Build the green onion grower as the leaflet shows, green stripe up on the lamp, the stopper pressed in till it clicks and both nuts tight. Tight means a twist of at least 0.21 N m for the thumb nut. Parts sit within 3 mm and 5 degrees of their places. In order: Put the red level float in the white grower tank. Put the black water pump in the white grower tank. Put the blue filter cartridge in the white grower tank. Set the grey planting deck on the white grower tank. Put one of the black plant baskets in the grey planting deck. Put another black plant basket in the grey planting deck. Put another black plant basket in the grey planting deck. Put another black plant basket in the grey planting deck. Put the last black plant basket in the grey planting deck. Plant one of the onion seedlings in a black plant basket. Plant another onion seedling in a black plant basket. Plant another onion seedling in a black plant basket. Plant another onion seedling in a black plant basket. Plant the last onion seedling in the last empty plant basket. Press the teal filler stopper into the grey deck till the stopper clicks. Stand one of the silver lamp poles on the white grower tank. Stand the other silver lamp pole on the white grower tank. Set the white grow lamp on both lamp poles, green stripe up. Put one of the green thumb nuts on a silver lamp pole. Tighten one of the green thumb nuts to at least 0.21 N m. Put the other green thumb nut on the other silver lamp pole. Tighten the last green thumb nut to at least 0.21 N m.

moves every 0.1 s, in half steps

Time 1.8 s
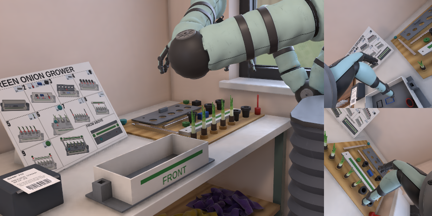C514 R565548580500600501413500550081t513490603i518589604m503589605e615565544 L508536511500600500586500449080t513510603i518411604m503410605e512517430

R502496499 L502496499
Re513502520
Re535504554
Re551500580
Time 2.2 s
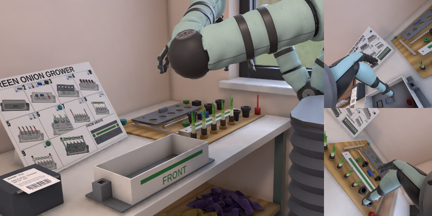C514 R565548580500600501413500550081t513490603i518589604m503589605e618565549 L508536511500600500586500449080t513510603i518411604m503410605e512517430

Re559492594 L504498500
Re562480600
Re562468600
Re558456597
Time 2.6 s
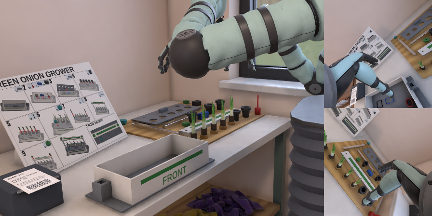C514 R565548580501600501413500550081t513490603i518589604m503589605e631561570 L508536511500600500586500449080t513510603i518411604m503410605e512517430

Re554446592
Re546438585
Re543432577
Re538424571 L502496499
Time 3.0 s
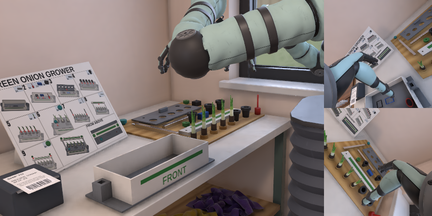C514 R565548580501600501413500550081t513490603i518589604m503589605e642548589 L508536511500600500586500449080t513510603i518411604m503410605e512517430

R501480497e517434554 L501478497
R501460497 L498454496
R501444497 L498436496
R503438497 L503426497
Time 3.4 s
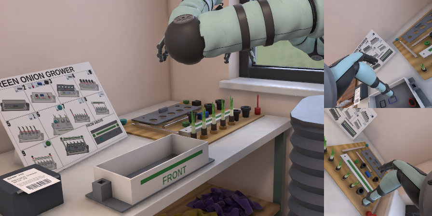C514 R565539580500600501413500550081t513490603i518589604m503590605e643535599 L508526511500600500586500449080t513510603i518411604m503410605e510510431

R503448497 L504438498
R504462498 L504460498
R504478498e493488505 L504478498
hold
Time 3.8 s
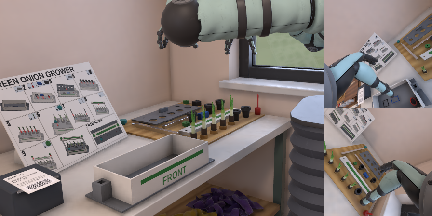C514 R566533580500600501413500550081t513490603i518589604m503590605e641527603 L508519511500600500586500449080t513510603i518411604m503410605e509501432

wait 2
L501498497
R501496497
R502494495 L502496495
hold
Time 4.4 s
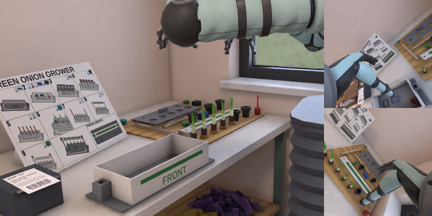C514 R565533580500600501413500550081t513490603i518589604m503590605e641526603 L508519511500600500586500449080t513510603i518411604m503410605e509501432

R501496497
hold
hold
hold
hold
Ri501500500m501500500
Ri502500500
Rm502500500
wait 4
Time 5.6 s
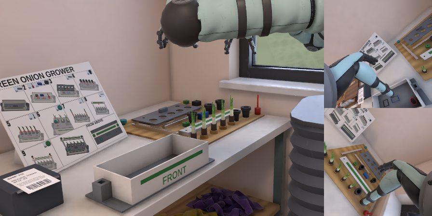C514 R565533580500600501413500550081t513490603i520589604m505589605e641526603 L508519511500600500586500449080t513510603i518411604m503410605e509501432

B499502502
B495509509
L502496495 B488519521
Le501508506 B481530533
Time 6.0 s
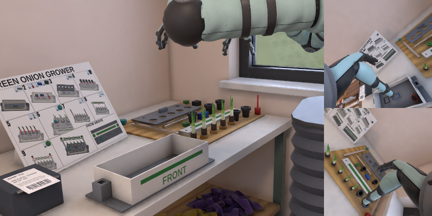C514 R562533575500600500412500547081t513490603i520589604m505589605e636526599 L508519505500600499588500452080t513510603i518411604m503410605e511501423

B475539542
B471546549
B468550554
B467550556
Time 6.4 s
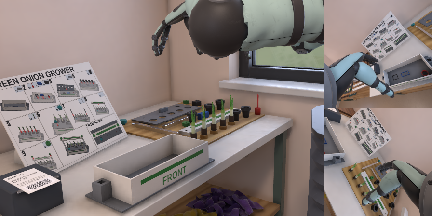C514 R550532539500600501406500533081t513490603i520589604m506589605e620526577 L507519461500600500594500466080t513510603i518411604m503410605e522502384

B469548553
B472545548
B476537541
B482528531
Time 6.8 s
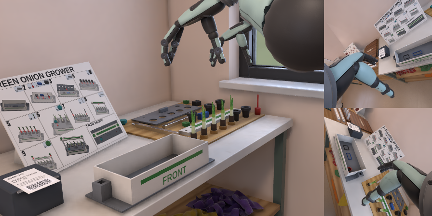C514 R544532505500600501402500519081t513490603i520589604m506589605e607526552 L512518421500600501598500480080t513510603i518411604m503410605e538502348

B489518520
B496507508
hold
hold
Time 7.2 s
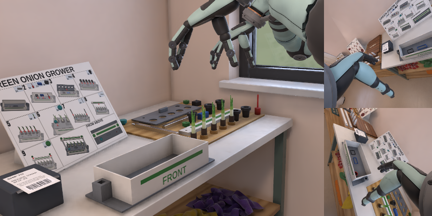C514 R543532497500600501401500516081t513490603i520589604m506589605e605527546 L515518412500600500599500483080t513510603i518411604m503410605e543502340

hold
hold
hold
hold
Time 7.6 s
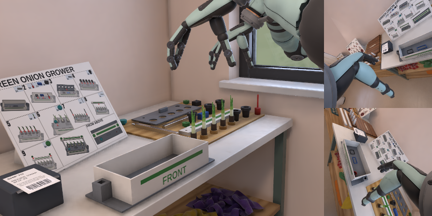C514 R543533498500600501401500516081t513490603i520589604m506589605e605526546 L514519413500600500599500483080t513510603i518411604m503410605e543502339

hold
hold
hold
hold
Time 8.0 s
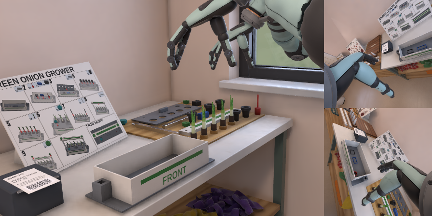C514 R543533498500600501401500516081t513490603i520589604m506589605e605526546 L514519413500600500599500483080t513510603i518411604m503410605e543502340

R503500503501502497500
R504508514501504493500e512484512
R504518529501506488500e524466524
R507526550500512485500e536450532
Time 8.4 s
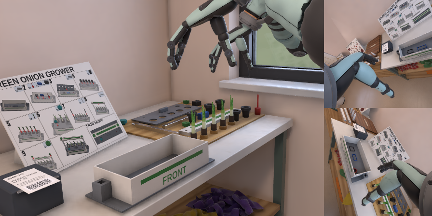C514 R543535501505600501402505518081t513490603i520589604m506589605e608522549 L514518413500600500599500483080t513510603i518411604m503410605e543502340

R507532571500518480500e548432540
R511532594500524480500e556414537
R517526617501532482500e564402531
R524514643501538488500e576390523
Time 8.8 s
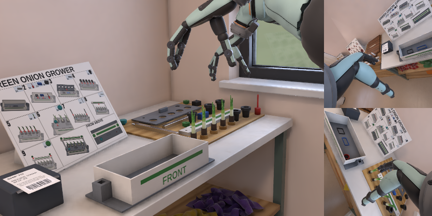C514 R546543522520598498409519536081t513490603i520589604m506589605e620504557 L514519413500600500599500483080t513510603i518411604m503410605e543502340

R535502664505542496500e576382508
R550486681511542500500e578382494
R569468695519540503500e576384479
R587454698526534504500
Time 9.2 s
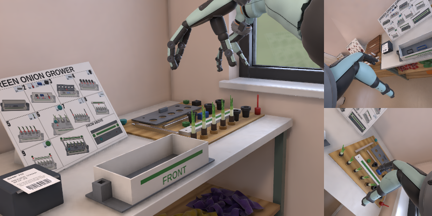C514 R557541563521598499425517564081t513490603i520589604m506589605e638477556 L514519413500600500599500483080t513510603i518411604m503410605e543502340

R599434684532528503500
R601420659536522502500
R592414630533516501500
R576422593528512499500
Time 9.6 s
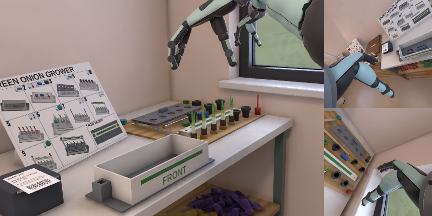C514 R578525600521596518437499578081t513490603i520589604m506589605e648457546 L515518413500600500599500483080t513510603i518411604m503410605e543502340

R552442558522508499500
R527468527
R510488507504500498500
hold
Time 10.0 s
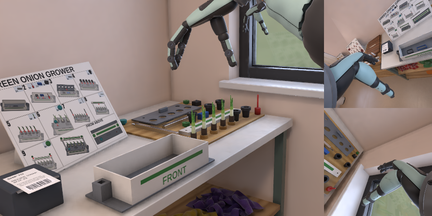C514 R585517609522594527440491580081t513490603i520589604m506589605e650453542 L514519413500600500599500483080t513510603i518411604m503410605e543502340

hold
hold
hold
hold
R502496495
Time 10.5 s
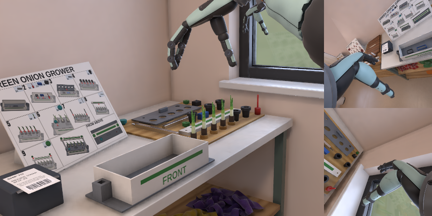C514 R585518608522594527440491580081t513490603i520589604m506589605e650453542 L514518413500600500599500483080t513510603i518411604m503410605e543502340

R502496495
hold
hold
R503516497t500504501i500493501m500496500
R502540499t500509501i500487501m500490500
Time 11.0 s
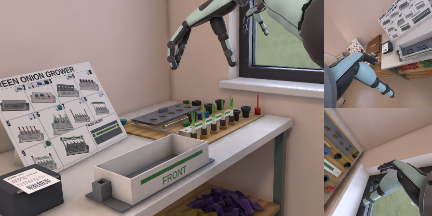C514 R585519608522594527440491580081t513490603i520587605m506589605e650453543 L514518413500600500599500483080t513510603i518411604m503410605e543502340

R500564500t500511501i500486501m500488500
R500584500t500513500i500488500m500488500
R500592500t500511500i500489500m500488500
R503594501503502501500t500512500i500489500m500488500
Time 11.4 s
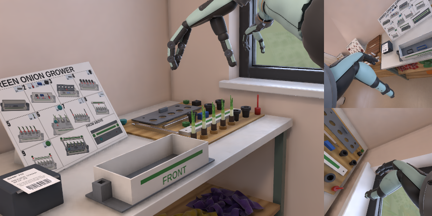C514 R585537609522594527440492580055t513505605i520571606m505574605e647461548 L514519413500600500599500483080t513510603i518411604m503410605e543502340

R504594500t500511500i500496500m500489500
R504594498t500505500i500496500m500495500
R505596498t500503500m500496500
R505594498t500499500i500499500m500499500
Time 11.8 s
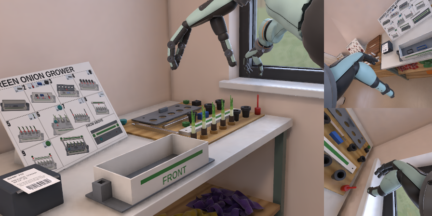C514 R585559609522594527441491580039t513513605i520564606m505565605e643474554 L514518413500600500599500483080t513510603i518411604m503410605e543502340

R504586498t500510499i500494499m500494499
R501570497t500501500i500499500m500499500
R500546496t500508499i500495499m500496499
R500526496t500498500i500502500m500502500
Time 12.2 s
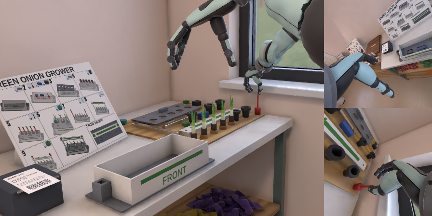C514 R585576609522594527441491580031t513518604i520561605m505561605e641486558 L514519413500600500599500483080t513510603i518411604m503410605e543502340

R503510497
hold
hold
hold
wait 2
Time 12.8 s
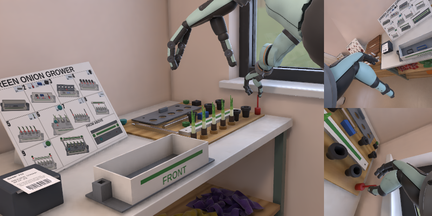C514 R585578609522594527441491580034t513516604i520563605m505563605e641488558 L514519413500600500599500483080t513510603i518411604m503410605e543502340

hold
R500494500
hold
hold
hold
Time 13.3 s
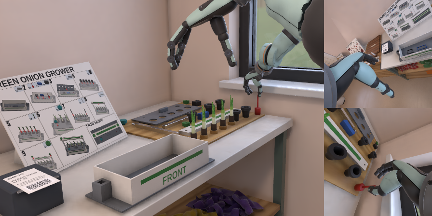C514 R585577610522594527441491580034t513516604i520563605m505563605e641488558 L514519413500600500599500483080t513510603i518411604m503410605e543502340

R509518500
R515542504498500501500
R517556510
R517560514
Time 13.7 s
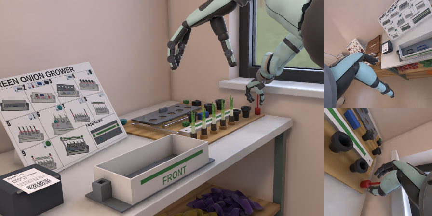C514 R588588612522594526441491580034t513516604i520563605m505563605e640494558 L514519413500600500599500483080t513510603i518411604m503410605e543502340

R514546511
R510528507
R505512502
hold
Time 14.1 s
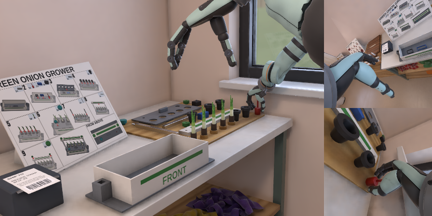C514 R589594613522594526441491580034t513516604i520563605m505563605e640501558 L514518413500600500599500483080t513510603i518411604m503410605e543502339

hold
hold
Rt500505500i500496500m500496500
hold
Ri500496500m500496500
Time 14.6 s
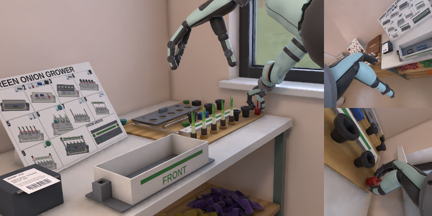C514 R589594613522594526441491580027t513520604i520560605m505560605e640501558 L514519413500600500599500483080t513510603i518411604m503410605e543502340

Rt500504500i500496500m500496500
Rt500503500i500496500m500496500
Rt500503500i500496500m500496500
Rt500504500i500496500m500496500
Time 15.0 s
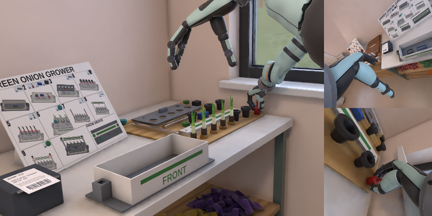C514 R589594613522594526441491580021t513523604i520556605m505555605e640501558 L514519413500600500599500483080t513510603i518411604m503410605e543502340

Rt500499500i500501500m500496500
R499484494i500501500m500496500
R493462488500498500500t500503499i500498499m500500499
R491434484500494500500t500509498i500495499m500498499
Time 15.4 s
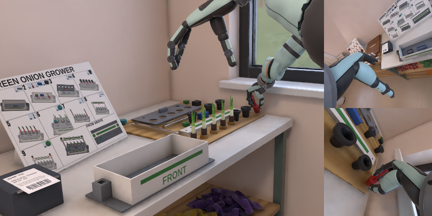C514 R588589612521594527440491579019t513523604i520556605m505553605e640498559 L514519413500600500599500483080t513510603i518411604m503410605e543502340

R497408484498488501500t501512497i499493498m500498498
R493398475496480500500t501512497i499493499m500496499
R479404457494472501500i499492498
R464422439494470501500
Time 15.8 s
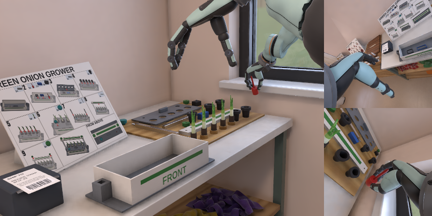C514 R584568605517595528427493568015t512525604i520556606m505551604e643479556 L515518413500600500599500483080t513510603i518411604m503410605e543502339

R455444424493468499500i499491497
R449466413491468500500t502510497i498491498
R445482406491470500500
R446492402493470499500
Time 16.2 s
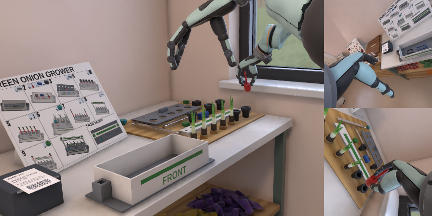C514 R572563586511596526413497550015t512525604i520556606m505551604e644472554 L514519413500600500599500483080t513510603i518411604m503410605e543502340

R446494402493470499500
R444496404493470499500
R445498406495470498500
R443498407495470498500
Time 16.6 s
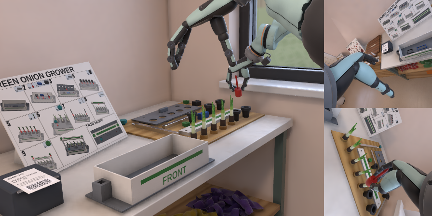C514 R560563565507597524404500529015t512525604i520556606m505551604e641478556 L514518413500600500599500483080t513510603i518411604m503410605e543502340

R443496407493472499500
R443496405493472499500
R443494405495470498500t503510497i499491497e458554508
R443492405494472496500e450552505
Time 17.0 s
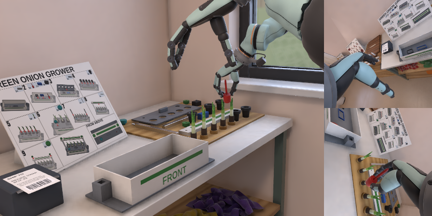C514 R546562544504598521400503507015t512525604i520556606m505550604e634489558 L514519413500600500599500483080t513510603i518411604m503410605e543502340

R442494403496472495500e436554500
R442494403497470497500e434554494
R443494405495470498500
R444494409497472497500
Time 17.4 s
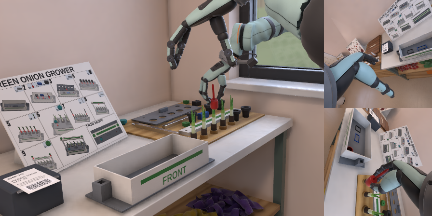C514 R533562524503598519401506485015t513525604i520556605m505550604e619501557 L514518413500600500599500483080t513510603i518411604m503410605e543502340

R445498406496472495500
R446502408496470495500
R448512412497470497500
R449528415497470497500
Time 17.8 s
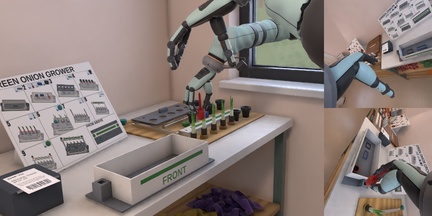C514 R520564504503598517408509462015t513525604i520556605m505550604e602511550 L514519413500600500599500483080t513510603i518411604m503410605e543502340

R453548423498468495500
R465564441498470496500
R482574464497476499500
R496566482497484499500
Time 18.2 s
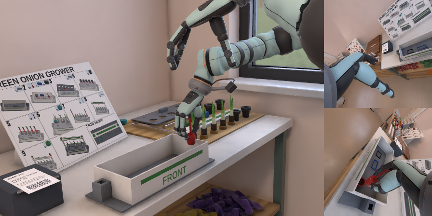C514 R513579492503599516418512444015t513525604i520556605m505550604e591521540 L514519413500600500599500483080t513510603i518411604m503410605e543502340

R504546494499492498500
R504526500500496500500
R503508501
hold
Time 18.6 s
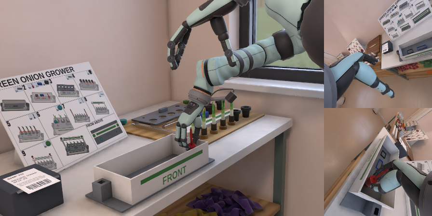C514 R514584492503599516420512441015t513525604i520556605m505550604e591525539 L514519413500600500599500483080t513510603i518411604m503410605e543502339

hold
hold
hold
R504498500
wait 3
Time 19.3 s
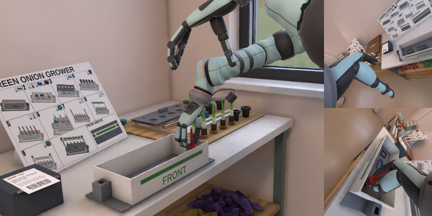C514 R514584492503599516420512442015t513525604i520556605m505550604e591525539 L514519413500600500599500483080t513510603i518411604m503410605e543502340

R500498500499496494500
R500500500497490488500
R498502501496484482500
R497502503495480478500
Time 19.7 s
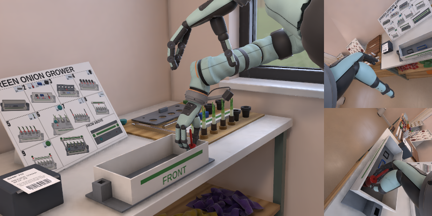C514 R514585493511598515426518436015t513525604i520556605m505550604e588524537 L514519413500600500599500483080t513510603i518411604m503410605e543502340

R496500502495480478500
R498500501496482480500t503510498i498490497
R499498498496488486500
R501498497499494492500
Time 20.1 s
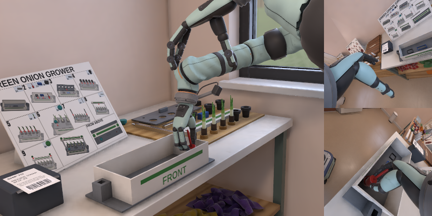C514 R513586493523596513438525426015t514525604i520556605m505550604e582523532 L514519413500600500599500483080t513510603i518411604m503410605e543502340

R502502499
R502506499
R499506498
R498504496
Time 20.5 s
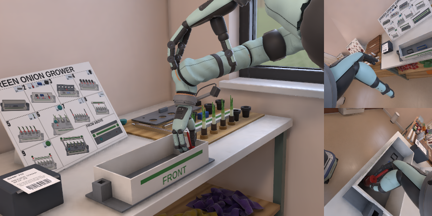C514 R513588493524596513439526425015t514525604i520556605m505550604e581524530 L514519413500600500599500483080t513510603i518411604m503410605e543502339

R498504495
R498502495
R499500494
R499500494
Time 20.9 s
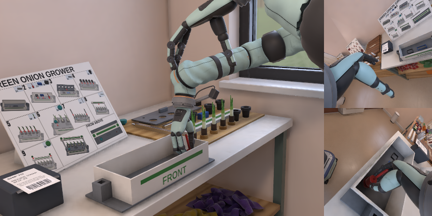C514 R512589492524596513439526425015t514525604i520556605m505550604e581525529 L514519413500600500599500483080t513510603i518411604m503410605e543502339

R501502497493498505500
R504502500489498509500
R508502503488500512500t501511497m500501500
R509504505488502512500
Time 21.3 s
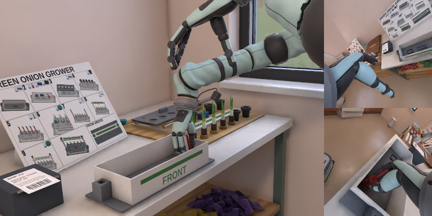C514 R512590492519598507438518423015t513524605i520555605m505549604e584527531 L514518413500600500599500483080t513510603i518411604m503410605e543502340

R507504506489500509500
R506504504491500509500
R505502502
hold
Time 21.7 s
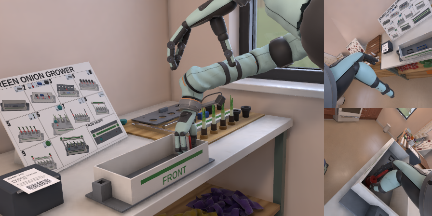C514 R513591493513599501437509423015t513525604i520555605m505550604e588530533 L514519413500600500599500483080t513510603i518411604m503410605e543502339

hold
hold
R502496499t501505499i499495499
Rt500499500i500499500
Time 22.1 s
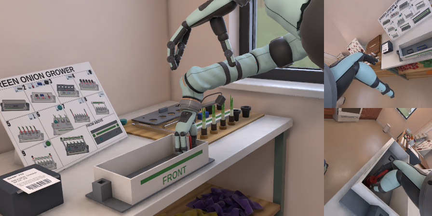C514 R513591493513599501437509423016t513524605i520556606m505550604e588530533 L514519413500600500599500483080t513510603i518411604m503410605e543502339

Ri500501500m500501500
Rt500498500i500502500m500502500
Rt500498500i500502500m500503500
Rt500497500i500503500m500504500
